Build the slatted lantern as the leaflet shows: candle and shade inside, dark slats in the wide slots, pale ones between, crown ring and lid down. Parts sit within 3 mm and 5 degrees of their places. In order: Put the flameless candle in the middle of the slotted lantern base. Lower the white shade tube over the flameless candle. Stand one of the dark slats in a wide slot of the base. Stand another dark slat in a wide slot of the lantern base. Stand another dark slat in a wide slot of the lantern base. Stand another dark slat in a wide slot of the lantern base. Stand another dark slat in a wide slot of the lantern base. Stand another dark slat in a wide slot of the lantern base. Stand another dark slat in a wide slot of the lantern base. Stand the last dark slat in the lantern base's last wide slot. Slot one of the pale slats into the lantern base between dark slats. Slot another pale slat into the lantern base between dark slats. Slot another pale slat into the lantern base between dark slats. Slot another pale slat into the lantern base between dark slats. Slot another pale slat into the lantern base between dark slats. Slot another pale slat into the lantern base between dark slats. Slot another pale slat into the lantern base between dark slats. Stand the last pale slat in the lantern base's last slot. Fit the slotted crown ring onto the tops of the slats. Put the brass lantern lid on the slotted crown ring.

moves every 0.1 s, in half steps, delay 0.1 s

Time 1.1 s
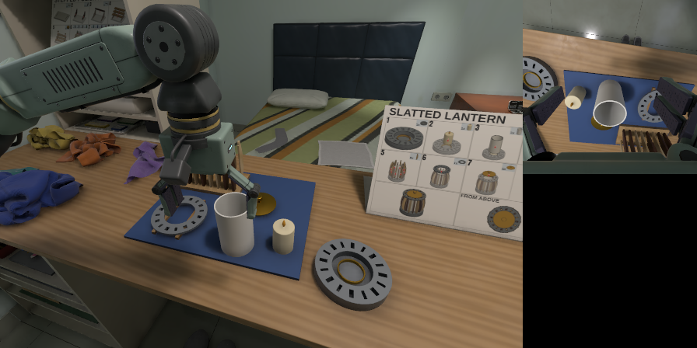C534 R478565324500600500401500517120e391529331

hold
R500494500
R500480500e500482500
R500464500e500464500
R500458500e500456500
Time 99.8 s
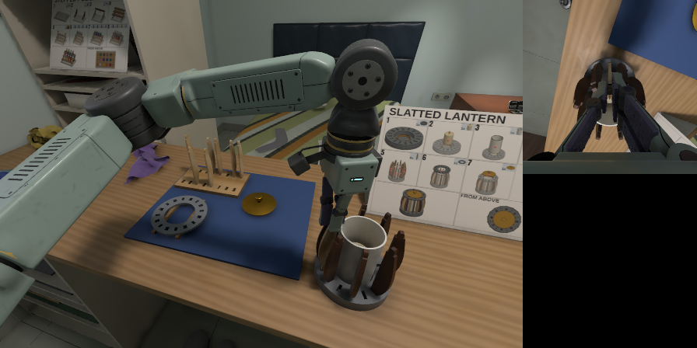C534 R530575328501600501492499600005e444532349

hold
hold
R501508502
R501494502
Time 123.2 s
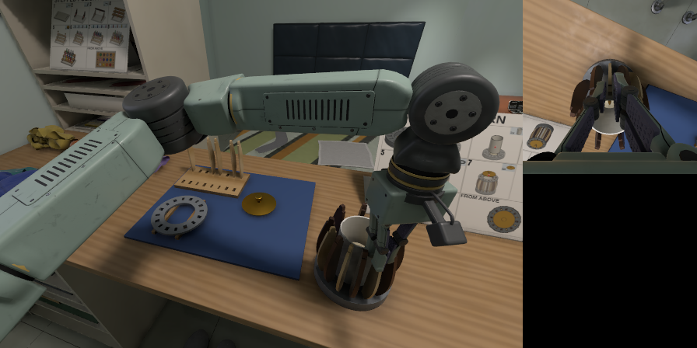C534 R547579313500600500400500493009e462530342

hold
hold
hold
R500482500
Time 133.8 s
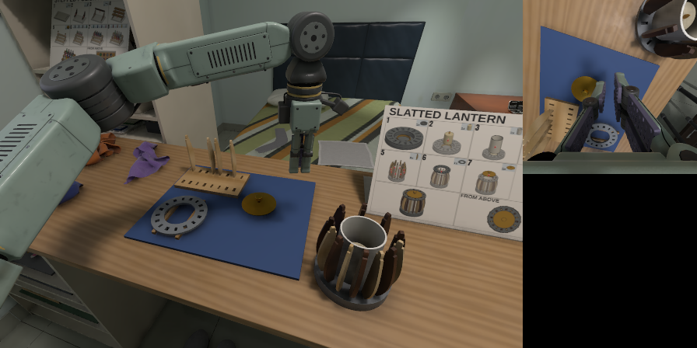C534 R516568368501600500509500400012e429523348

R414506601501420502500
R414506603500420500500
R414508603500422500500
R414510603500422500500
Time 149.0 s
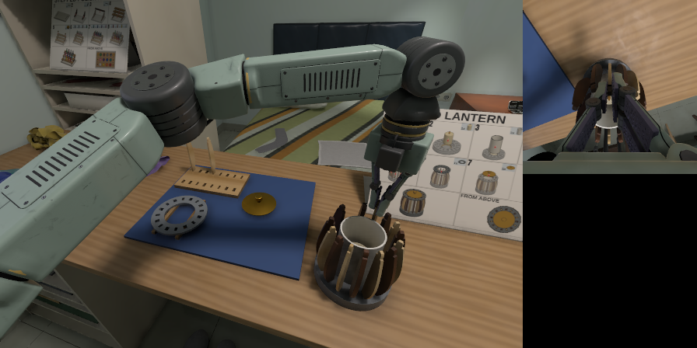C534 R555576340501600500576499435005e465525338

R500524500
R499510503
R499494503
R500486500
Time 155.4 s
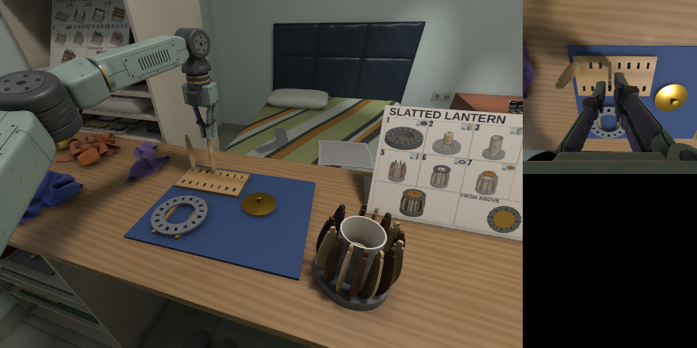C534 R455576424500600500596500472012e406529349

R500512500
R500506500
hold
hold
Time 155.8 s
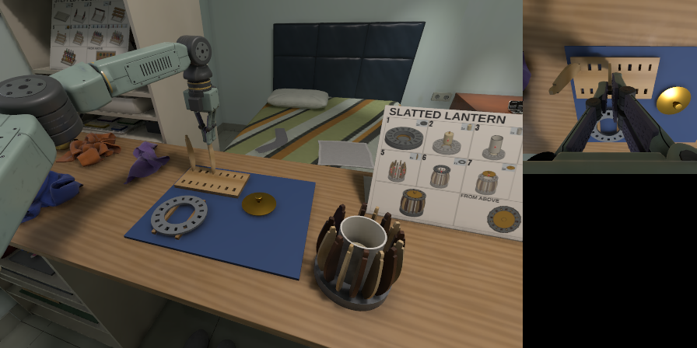C534 R455579424500600500596500472005e406530349

hold
hold
R500480500
R502460499
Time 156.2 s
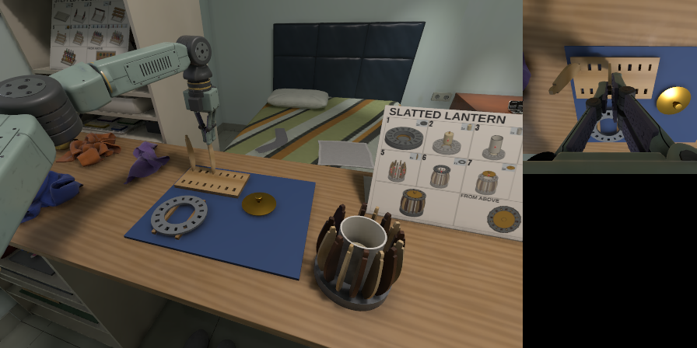C534 R455579424500600500596500472005e406530349

R510452494
R521462485
R545468467500498500500
R570472447
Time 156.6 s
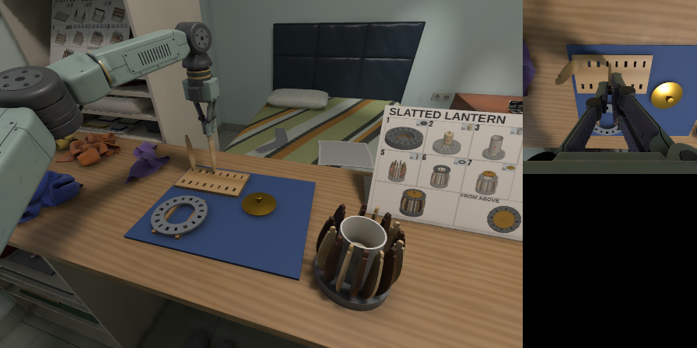C534 R457571423500600500596500472005e408526348

R588480433498494501500
R598490427498488501500
R603496424500484500500
R607498422499482498500
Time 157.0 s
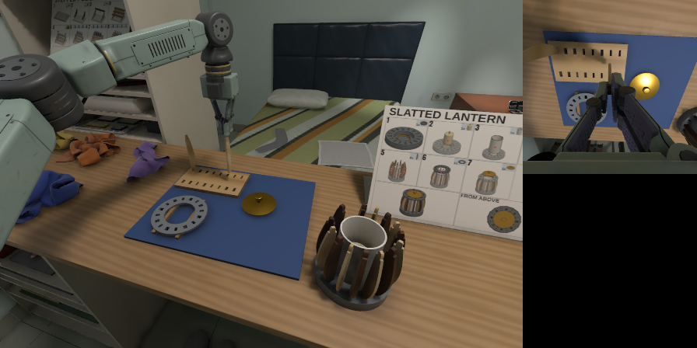C534 R474566410499600500597501477005e411522348

R602500425499482498500
R603502424499482498500
R602502425499484498500
R606500420499484498500
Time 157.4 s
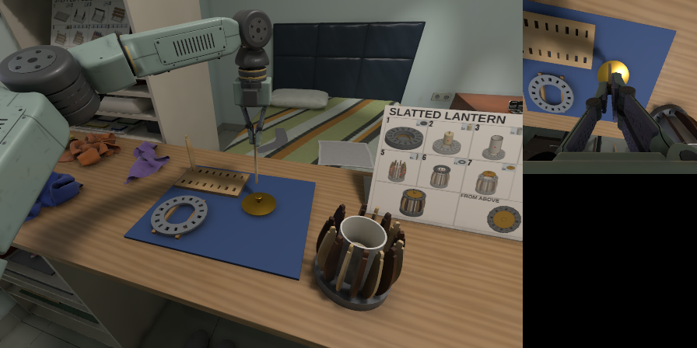C534 R496566394500600500600500490005e420520347

R602502422500482500500
R601504420500482500500
R597504418500486500500
R594504416499490498500
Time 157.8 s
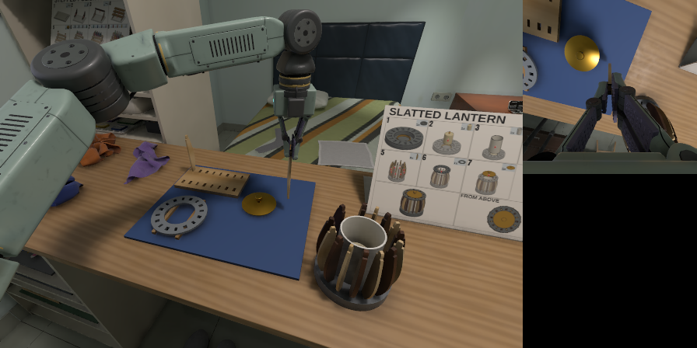C534 R518567377500600500600500503005e434518346

R589506412
R583510406
R566512409500500500500
R548512418
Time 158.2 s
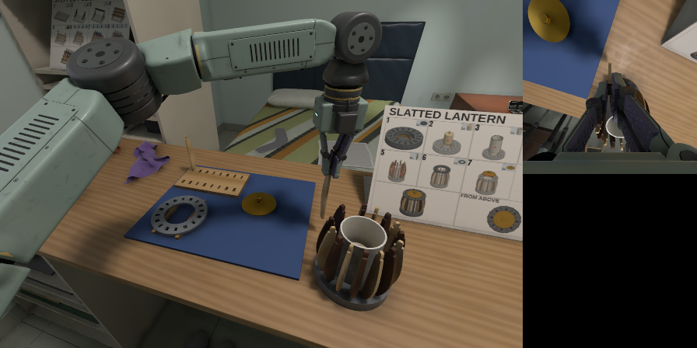C534 R537568358500600500600500508005e449518342

R529512440
R515512460
R504510481
R501504494
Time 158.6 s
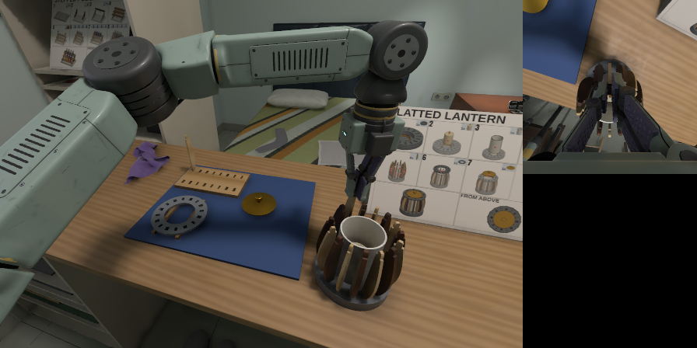C534 R544571345500600500600500508005e454517340

hold
hold
R499506503
R499514503
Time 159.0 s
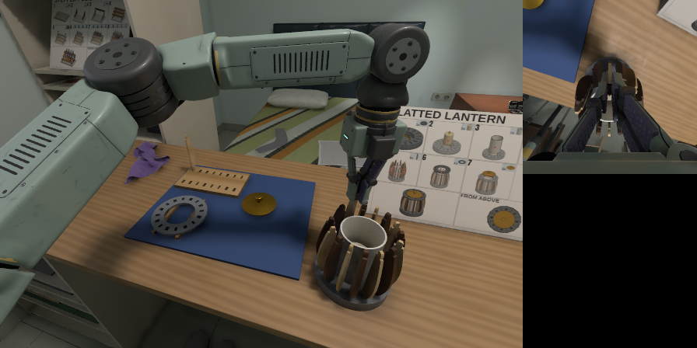C534 R544572344500600500600500507005e454518340

R499518503
R501522502
R500526500
R500530500
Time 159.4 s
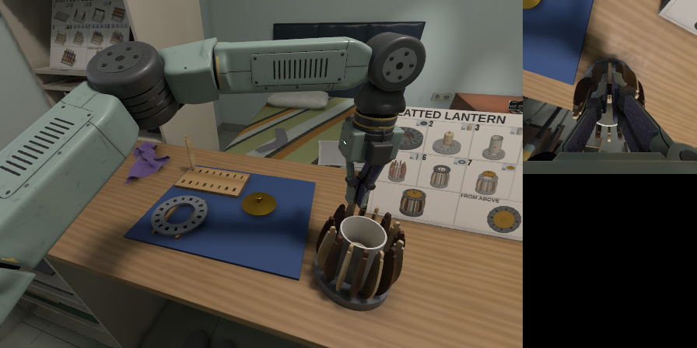C534 R544575344500600500600500507005e454519341

R500520500
hold
hold
R500502500500500500514
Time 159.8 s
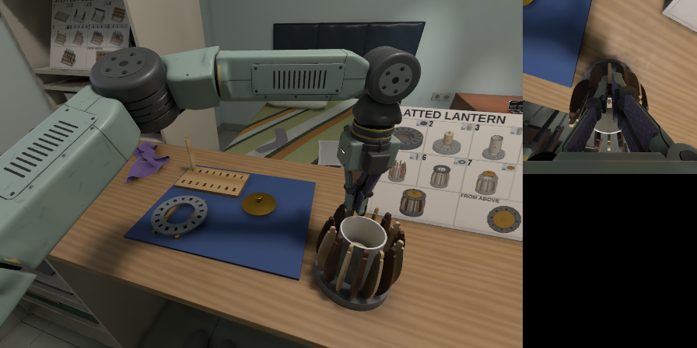C534 R544579344500600500600500508005e454521341

R500502500500500500503
hold
hold
hold
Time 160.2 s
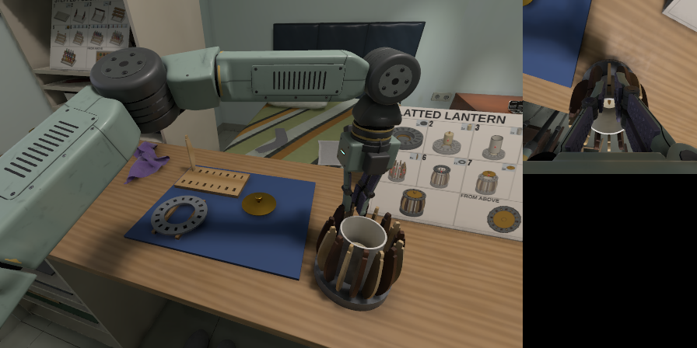C534 R544579344500600500600500508011e454521342

hold
hold
hold
R500482500
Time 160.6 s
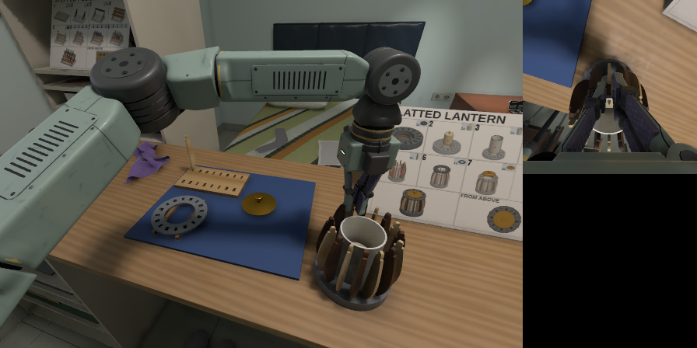C534 R544579344500600500600500508008e454521342

R497464502500500500504
R489456509e493490500
R473464521e479506511
R448472542e453512522
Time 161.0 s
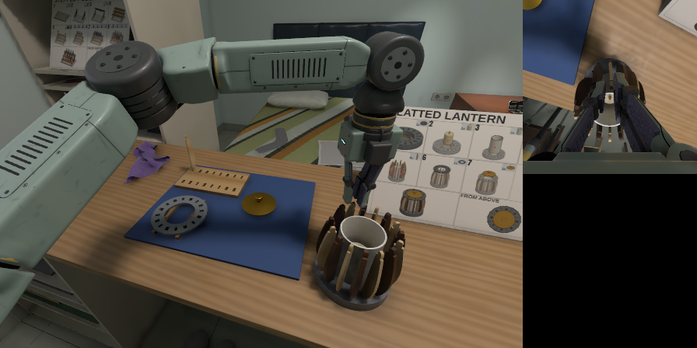C534 R544573345500600500600500507012e453519341

R424478559e430506524
R406482573
R401490576
R399496577500502500500
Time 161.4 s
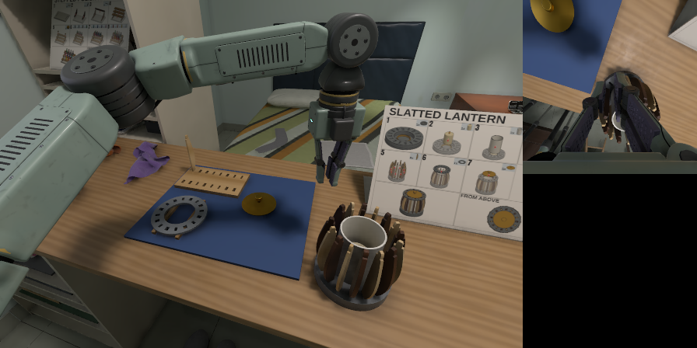C534 R529568356500600500600500507012e440520346

R399500577498506501500
R399500580499510503500
R399502580501514502500
R400502578500516500500
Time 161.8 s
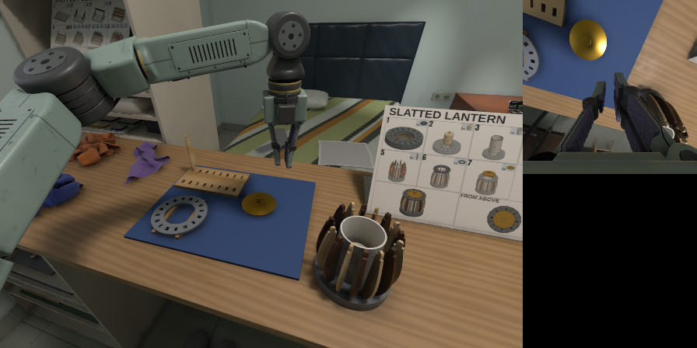C534 R507567373500600500600500503012e422521348

R399504580500518500500
R397504581501518502500
R397504581501516502500
R399504580501516502500e455506493
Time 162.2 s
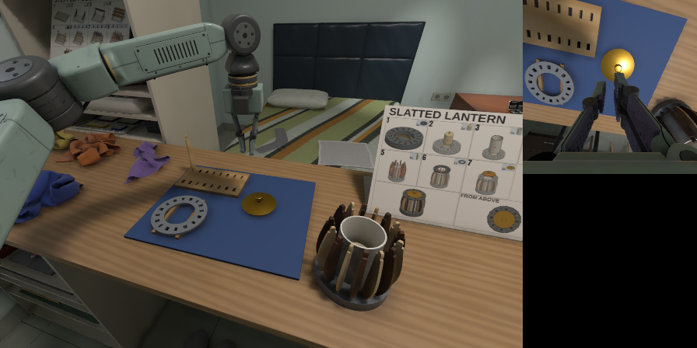C534 R486568390501600500600499491012e408523347

R399506580500516500500e464506494
R399506580500516500500
R400508578501516502500
R400510581501512502500
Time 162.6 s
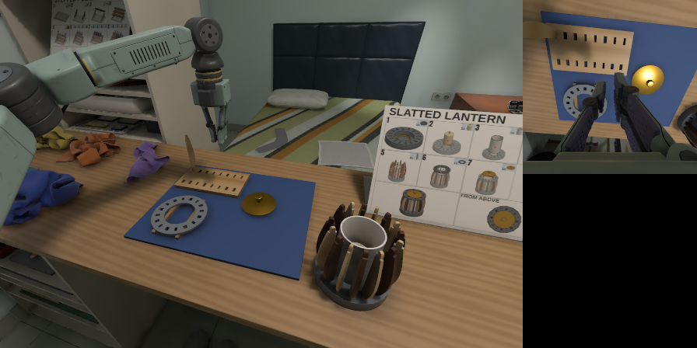C534 R465569406501600499598499479012e399525346

R405510578
R412510571
R427510557
R448508542
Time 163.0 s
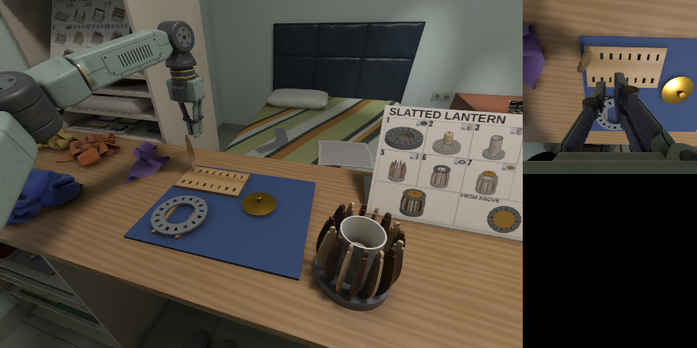C534 R444571423501600499597499474012e399528347

R471508525
R489506512
R496502505
hold
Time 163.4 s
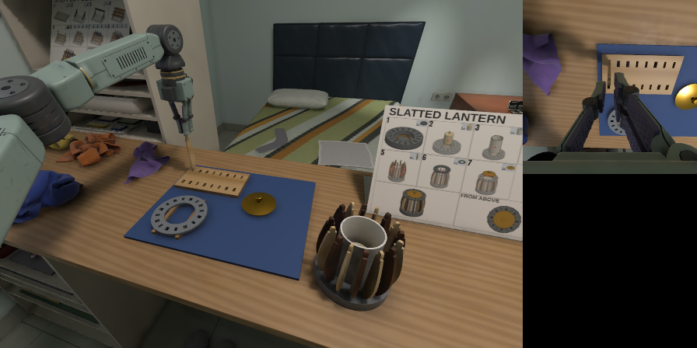C534 R436573429500600500597500474012e401530348

hold
R502514499
R501528497
R498532497
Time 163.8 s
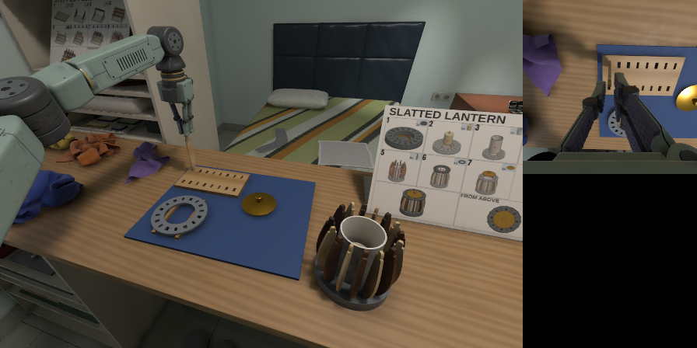C534 R436574429500600500597500474012e400530348

R499524498500502500488
R502514499
R500506500500500500500
R500502500
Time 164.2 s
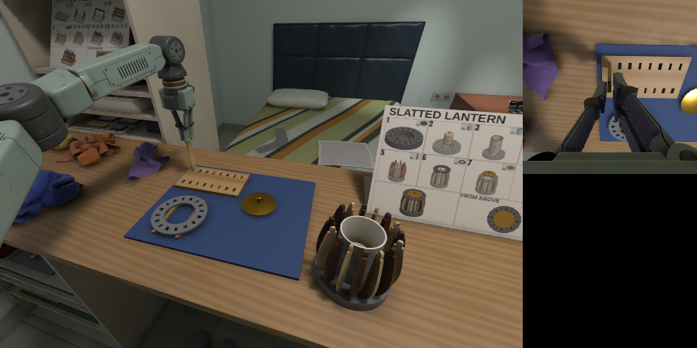C534 R436579429500600500596500473006e398533348

hold
hold
hold
hold
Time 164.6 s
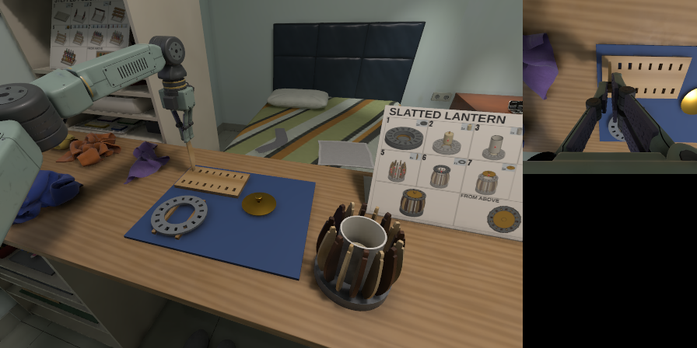C534 R436579429500600500596500474005e398533348

R500480500
R502458499
R511450491
R526456477
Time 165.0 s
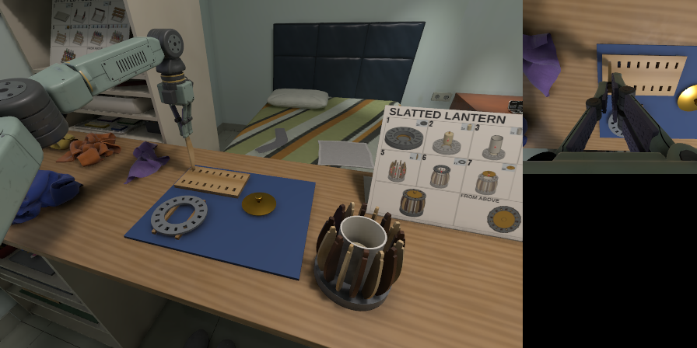C534 R437573428500600500597500474005e399531348

R550466452
R575470427
R592478412500496500500
R596486408499490498500
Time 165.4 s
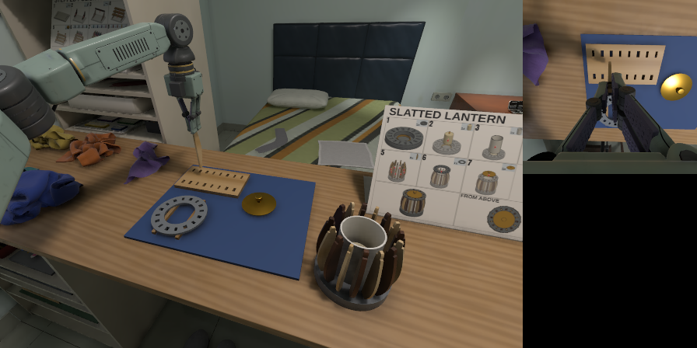C534 R449566417500600501597501474005e397526346

R599494405497474499500
R599496405497456499500
R604498402499444498500
R600498407499442498500
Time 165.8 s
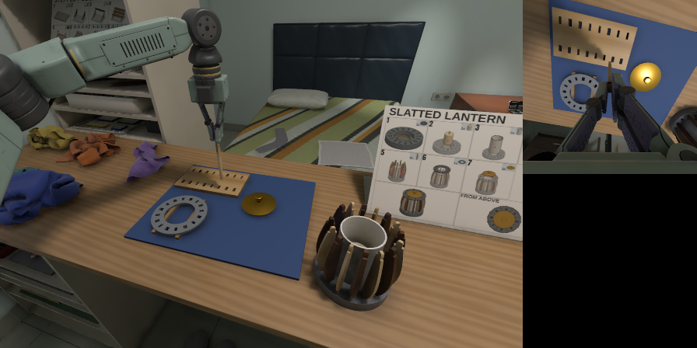C534 R469565397499600501600501497005e398521344

R602502406499442498500
R603504405499442498500e550500512
R601506409499442498500e556508515
R600510412499442498500e566502511
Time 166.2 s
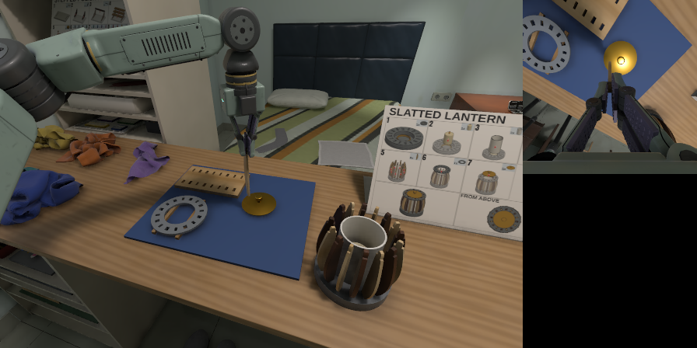C534 R491565377500600501593500538005e406517345

R606512408499440498500e576508512
R606512406499444498500e582508508
R604514407499460498500
R600514412499478498500
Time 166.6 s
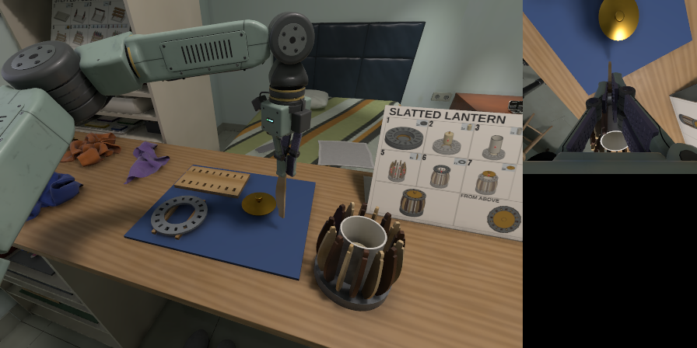C534 R513568358500600500570500571005e422518347

R593512419499490498500
R578512433
R555510452
R537510468
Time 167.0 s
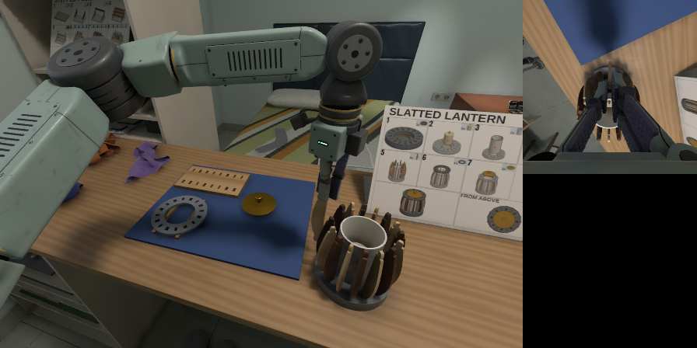C534 R531571342500600500565500576005e439517345

R517506485500500500500
hold
hold
hold
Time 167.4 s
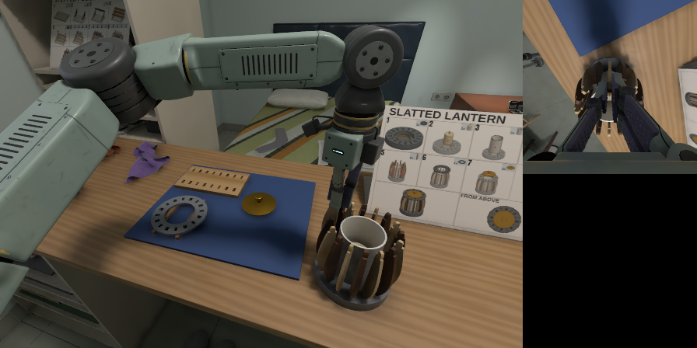C534 R534572339500600500565500576005e444518344

R502506499
R503514498
R502520496
R502522499
